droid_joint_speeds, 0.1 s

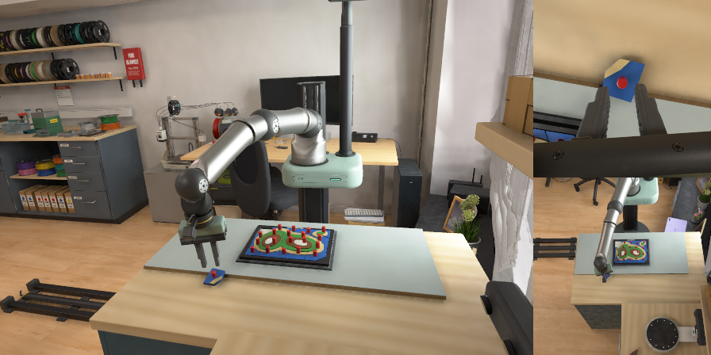R joints 15 75 -1 33 2 78 -29, 721 -180 66, -11 5 -99, 23 -97 -7, 25. Torso joints 594. Base. Camera 1441 170 544, -92 -24 -31, -23 97 -6

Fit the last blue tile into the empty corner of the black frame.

[0.05, -0.05, 0.06, 0.25, 0.06, -0.22, -0.07, 0.78, 0.000, 0.000, 0.000, 0.00]
